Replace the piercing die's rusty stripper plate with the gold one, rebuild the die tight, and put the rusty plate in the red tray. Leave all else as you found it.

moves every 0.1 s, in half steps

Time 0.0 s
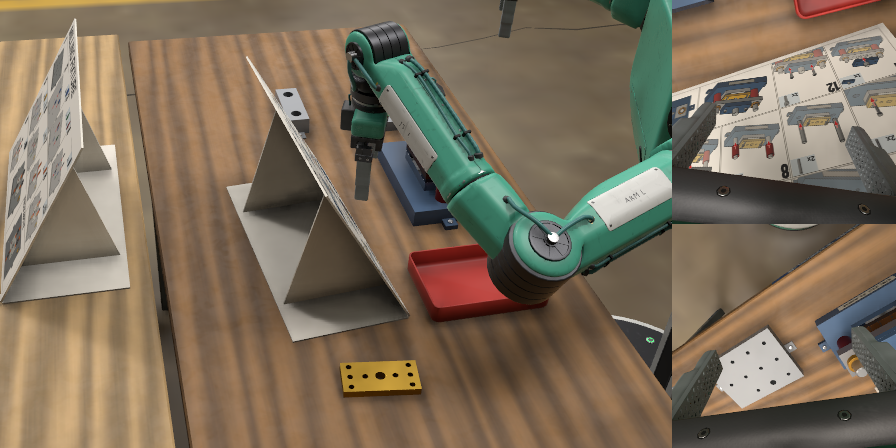C537 R591674637501600500485500401110e603659720 L526697540501600500484500401110e578681474

R502498500500500500466 L502498500
R495504491500508500500e498492496
R484512478500518500500e499478494
R472522461500532500500e495462485
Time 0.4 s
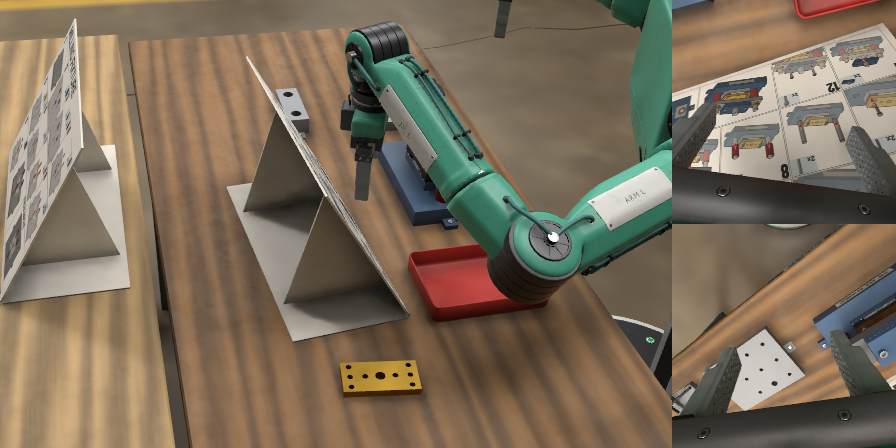C537 R589676634501600500476500403076e603657720 L526697540501600500484500401110e578681474

R461530448500542502500e491452475
R454536439500550502500e486446464
R449538434498556502500e475464451
R447540430498558502500e464486442
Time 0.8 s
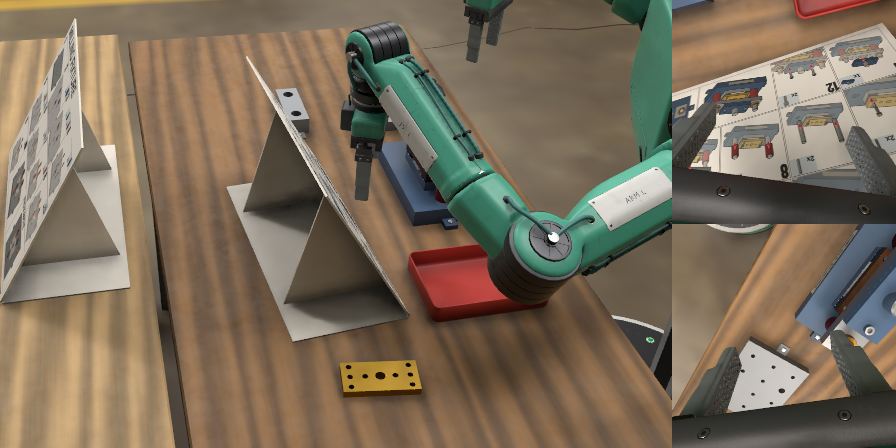C537 R579684621501600500443501418076e600647712 L526697540501600500484500401110e578680474

R445542430498558502500e460500438
R447542430498556502500
R447540432500556502500
R451538435500554502500
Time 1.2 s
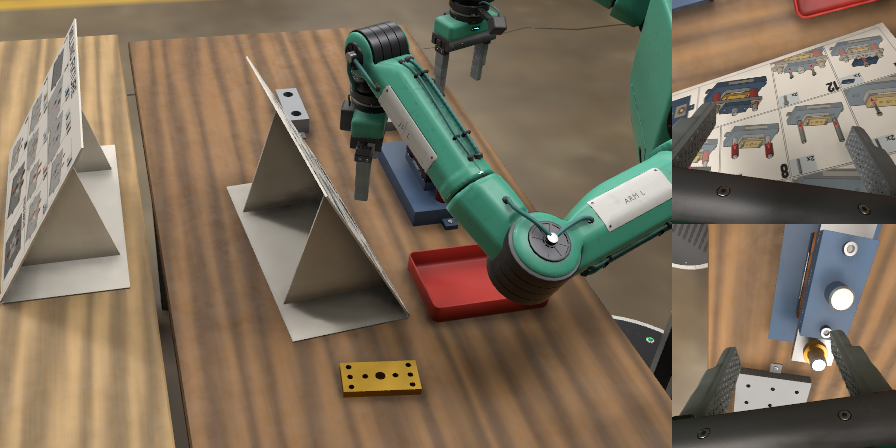C537 R567693607500600501415501447076e592647699 L525697540501600500484500401110e578681474

R454536439498550502500
R463530450498542502500
R471522465498532500500
R484512478498520500500
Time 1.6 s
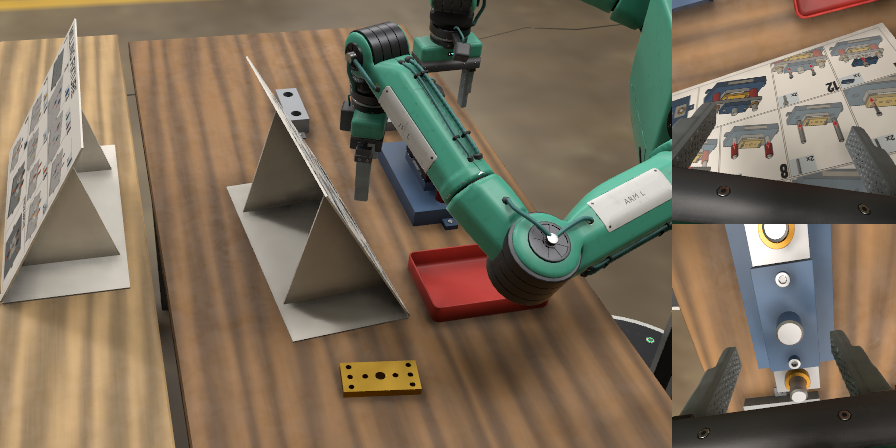C537 R560699597501600500404501473076e587648688 L525697540501600500484500401110e578681474

hold
hold
R502498502500500502500
R502498502500500502503
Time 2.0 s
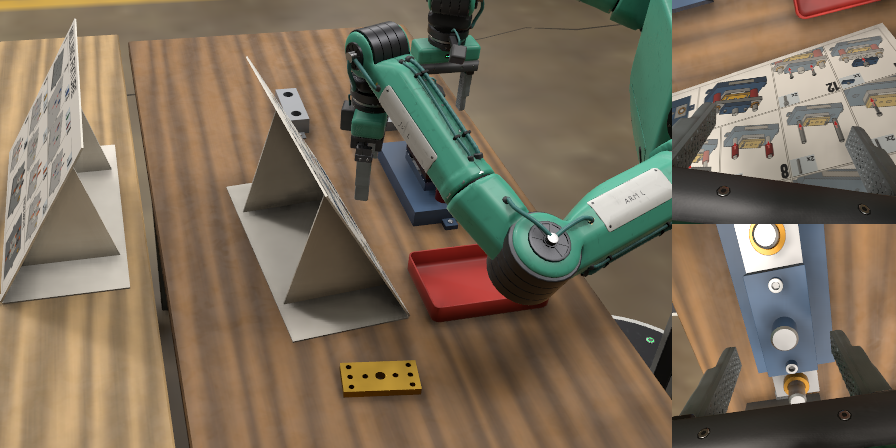C537 R559699596500600500403500475076e587649687 L526697540501600500484500401110e578681474

R502512500
R502532500500500500495
R504556500
R504572500
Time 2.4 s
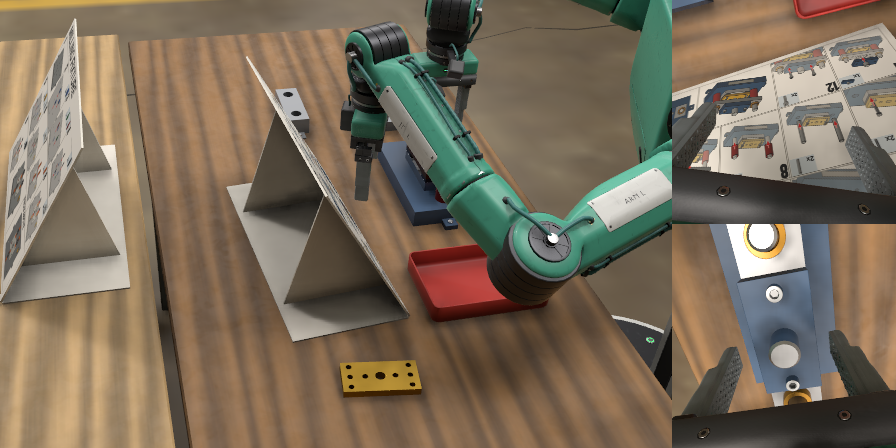C537 R559707596500600500403500474074e586652687 L525697540501600500484500401110e578681474

R502570500
R502558500
R502542500
R502532502e498512500
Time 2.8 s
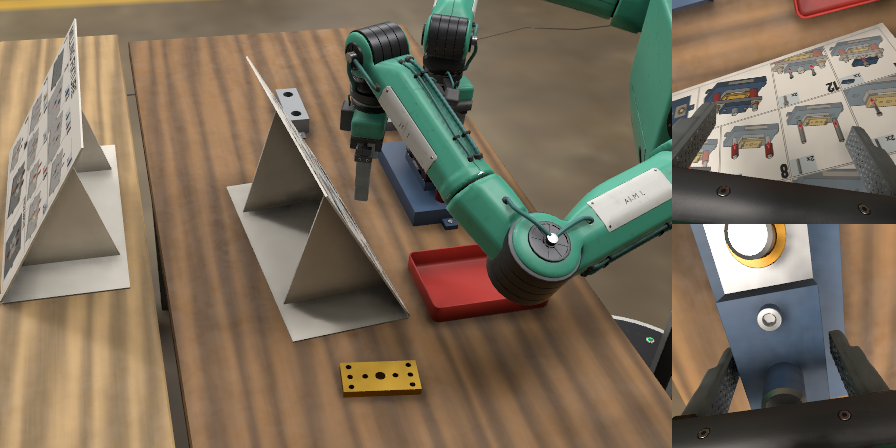C537 R559719596500600500403500474074e585659687 L525697540501600500484500401110e578681474

R504520502
hold
hold
R502498502500500500460
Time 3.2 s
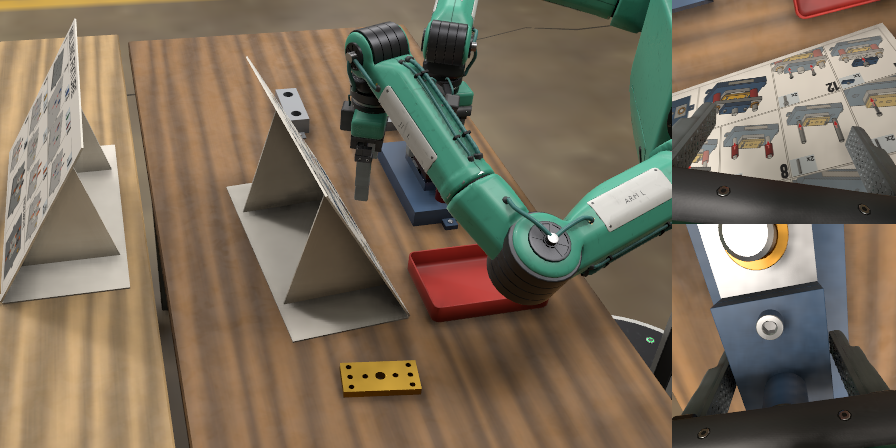C537 R560721596500600500403500474074e585659687 L525697540501600500484500401110e578681474

R502498502500500500460
R502498502500500500460
R504498502500500500460
R504498502500500502490
R504498502500500500490
R502498502500500500490
R504492502
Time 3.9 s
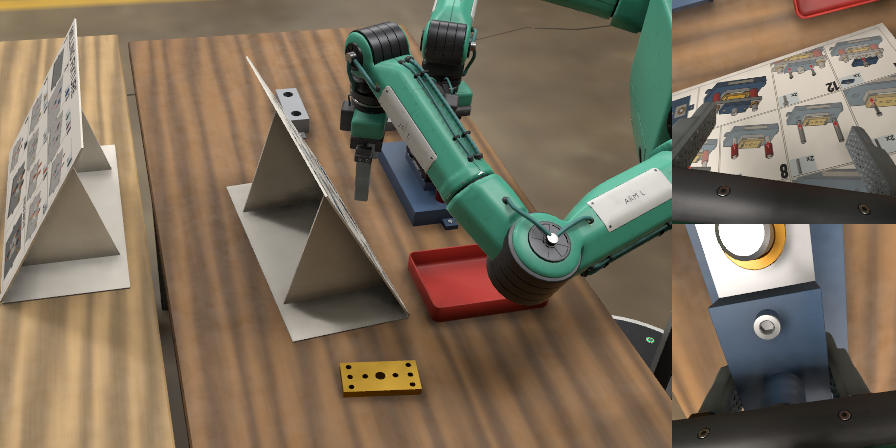C537 R559721596500600500403500474056e584659687 L525697540501600500484500401110e578681474

R504482502
R504468502
R504452502
R502436500
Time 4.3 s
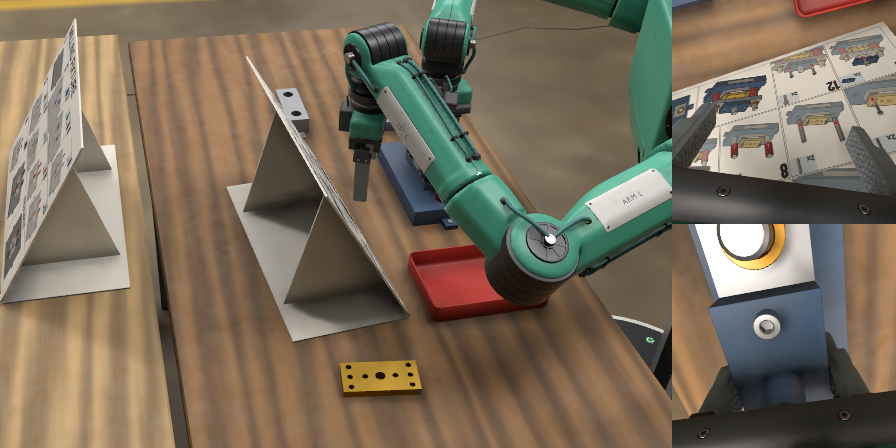C537 R559719596501600500403501475056e585658687 L525698540501600500484500401110e578681474

R504424498
R504406500
R504410500
R502424500
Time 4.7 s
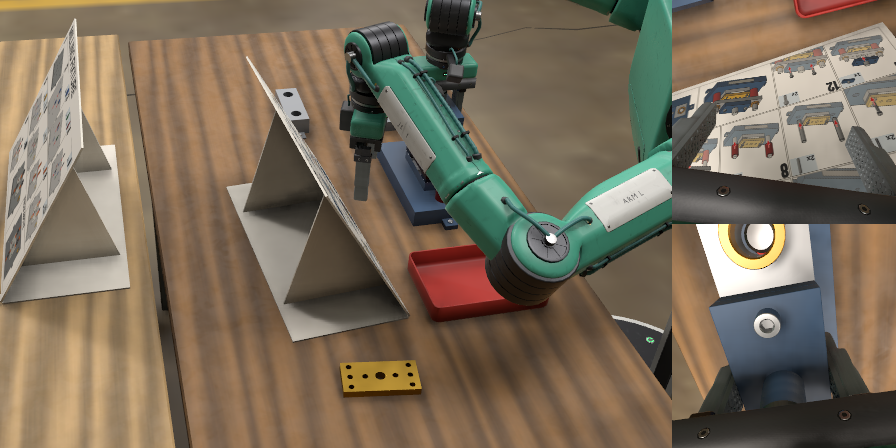C537 R559705596500600500403500474056e586651687 L525697540501600500484500401110e578680474

R502444500
R502458500
hold
hold
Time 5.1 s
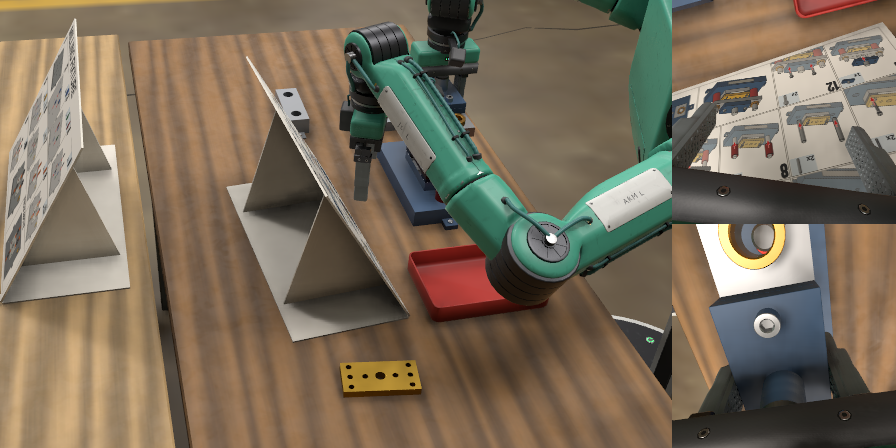C537 R559700596500600500403500474056e586649686 L525697540501600500484500401110e578680474

R504482502
hold
hold
R508480503
R508478505
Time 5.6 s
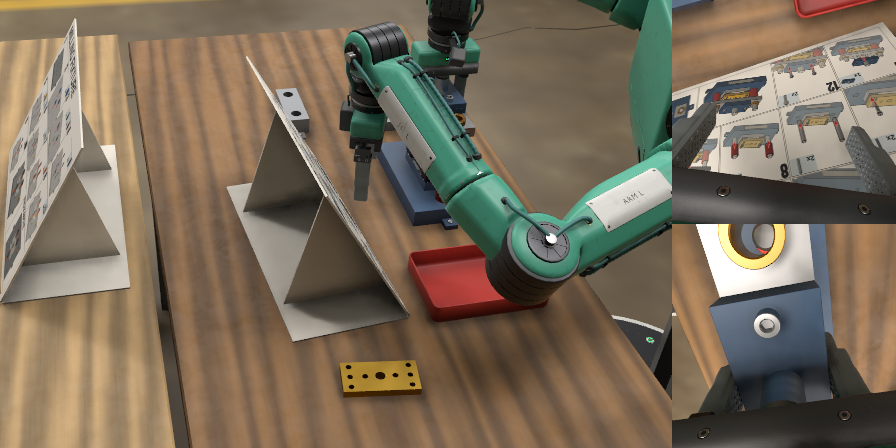C537 R559700596500600500403500475056e586649686 L525697540501600500484500401110e578680474

hold
R504480502
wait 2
R493482509
R478482522
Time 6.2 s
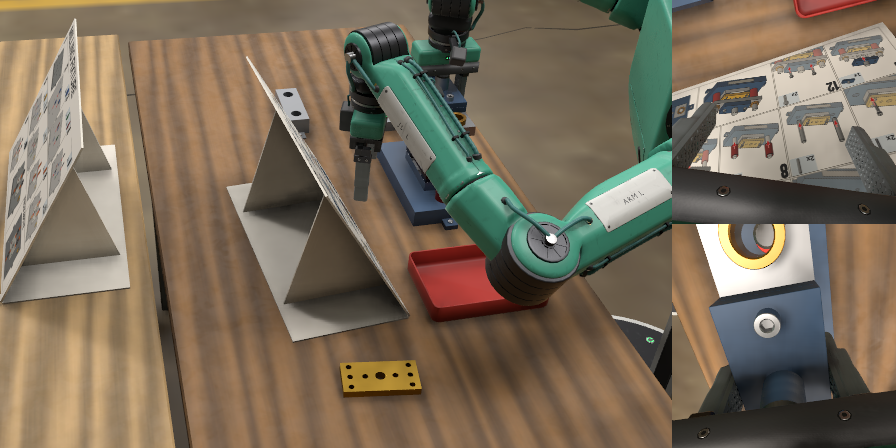C537 R559700597500600500403500474056e587649687 L525697540501600500484500401110e578681474

R460484538
R447486549
R437490560
R434494570 L506496503500500500460
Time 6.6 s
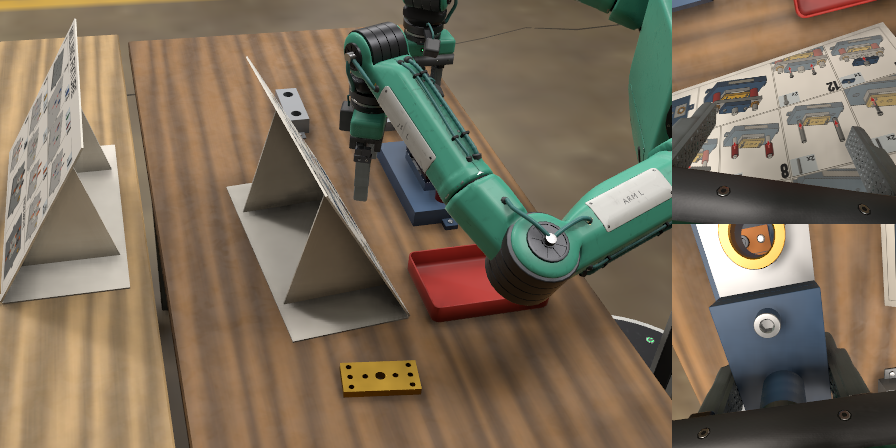C537 R548701606501600500403501474056e588651691 L525698540501600500484500401110e578681474

R440502576500502502500 L517498514500502500460e498490502
R447510581 L529498531500504502460e496480504
R455518582e512524537 L545498551500506502460e494468501
R459522586e514526538 L556500564500508500460e493454507
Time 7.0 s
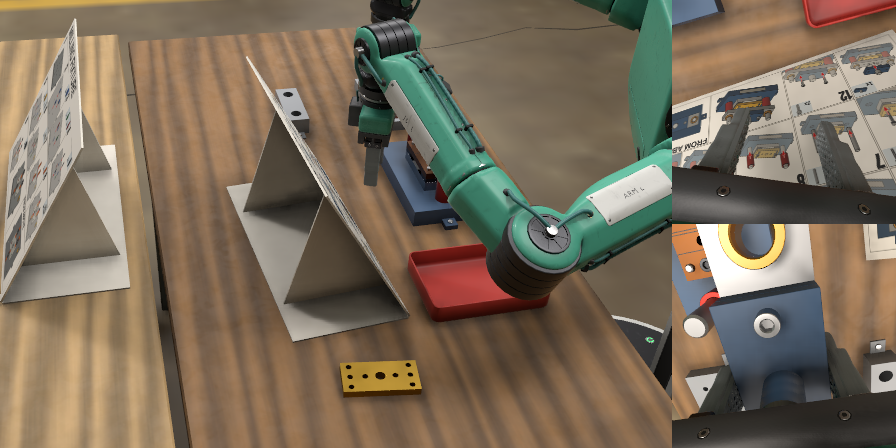C537 R535707622500600500403500475056e590656699 L530698545500600500482500402046e578677474

R461522586e515520534 L563502573500510500473e489444511
R461522586e513520530 L566504577500510500500e488442521
R461520584e511518525 L570504580502510500500e483456530
R463522585e512520523 L570504580502510500500
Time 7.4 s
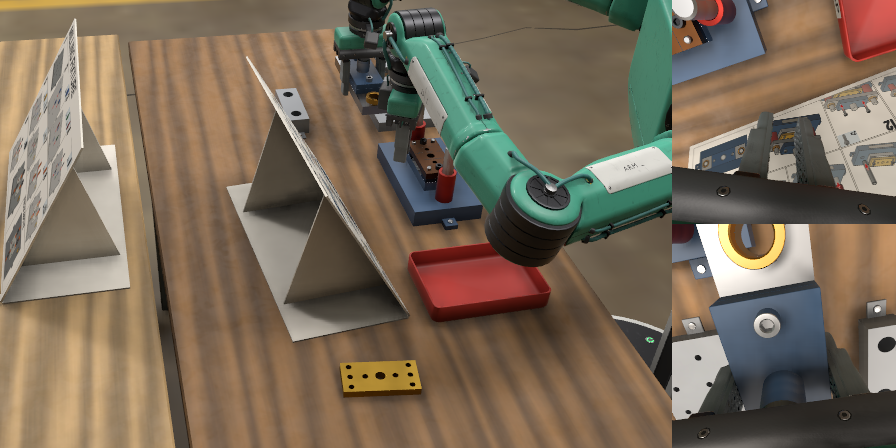C537 R527715638500600500403500475056e593662707 L541699559500600499476499403019e576665477

R466526573e507520515 L568504578500510500500
R472528557e501522506 L568504578500510500500
R485532533e498520500 L567506575502510500500
R495534512e498522498 L565510571502508500500
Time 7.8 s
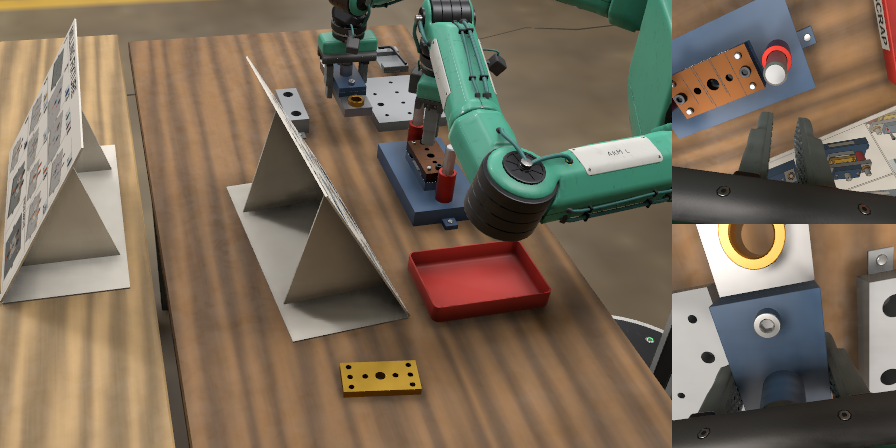C537 R519726653500600500403500475056e595667710 L555701578500600500468500405019e570664488

R502528496e493520491 L549526553502506500500
R505516494 L531546531
R505504494e495508491 L515552510e495526508
R503498494e493504489 L508542501e498528504
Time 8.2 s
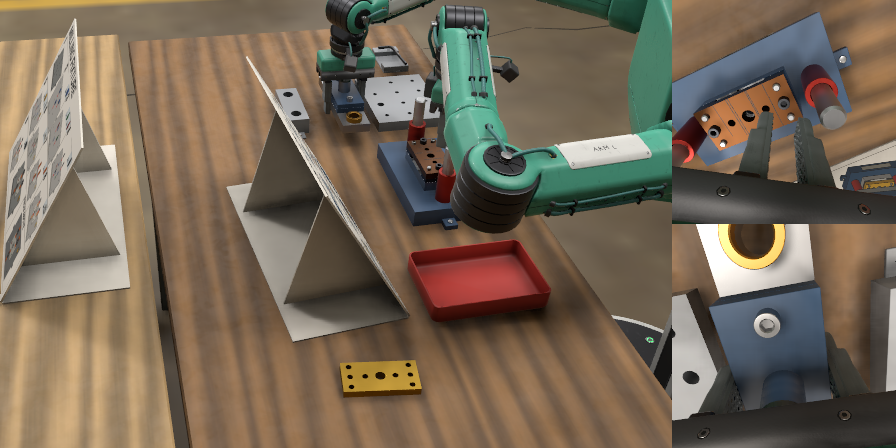C537 R519735653500600500403500475056e595671710 L562710586500600500465500406019e567667494

R502490496e493502493 L504524498e500518498
R504484498e493498493 Le500510500
Re495492493
hold
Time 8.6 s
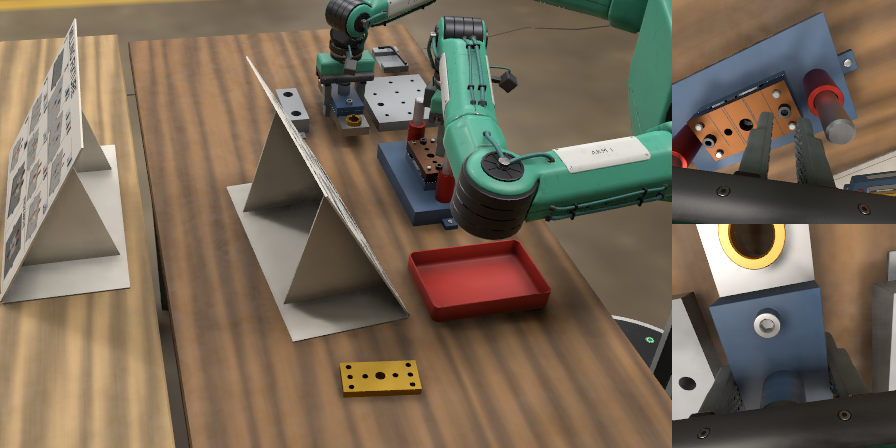C537 R519736653500600500403500475056e594671710 L562713586500600500466500406019e567669494

hold
hold
hold
L504496498
L506494497
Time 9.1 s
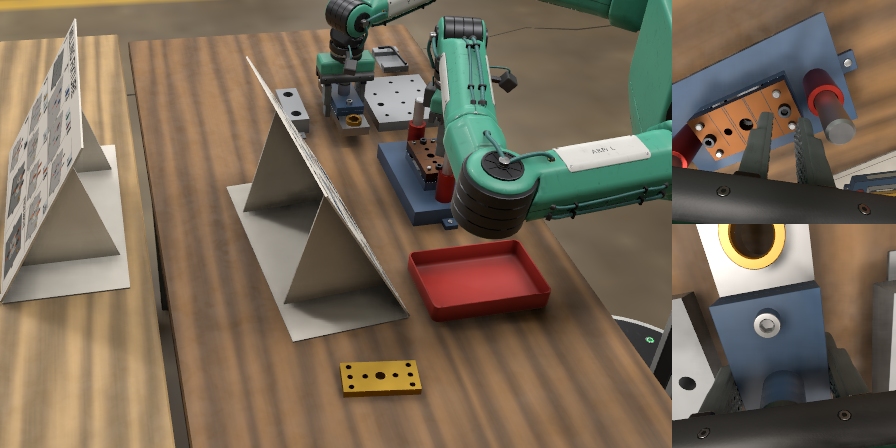C537 R519736653500600500403500475056e594671710 L562713586500600500466500406019e567669494

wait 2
L504496498
hold
L504500498
L502514500500502500500
L498528500
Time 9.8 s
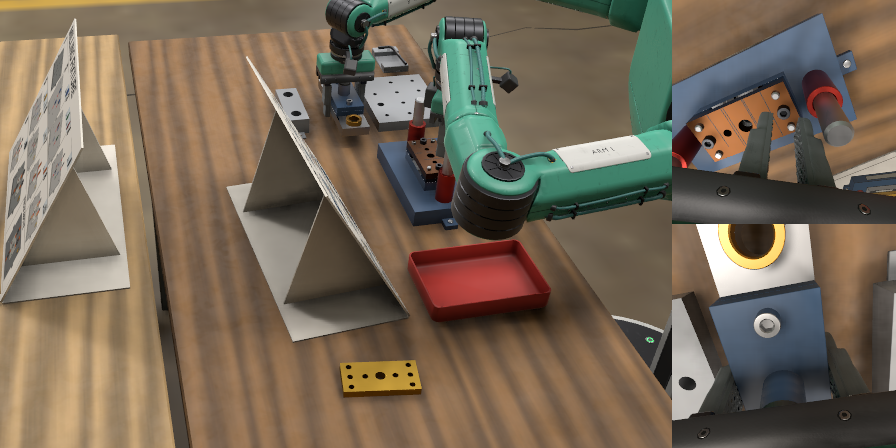C537 R519736653500600500403500475056e595671710 L562714585500600500465500406019e567670493

L498532500
L500528500
L502522500
L504518498
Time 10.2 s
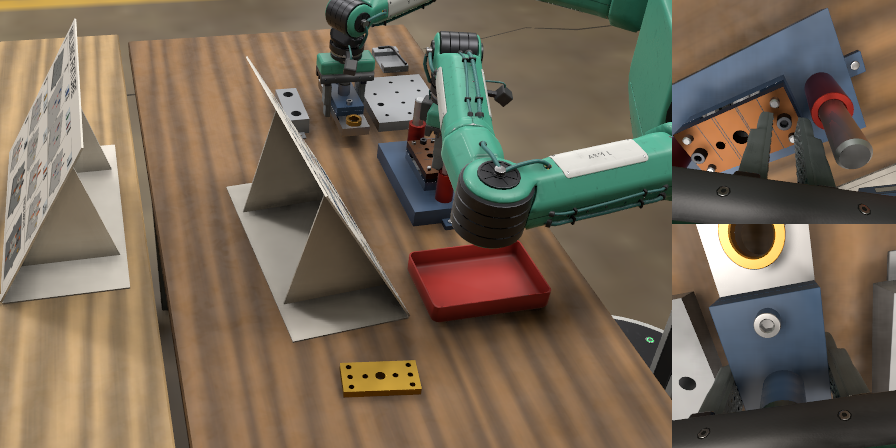C537 R519736653500600500403500475056e594671710 L562720586500600500465500406019e567673493

L504508498
hold
hold
L504496498500500500481
hold
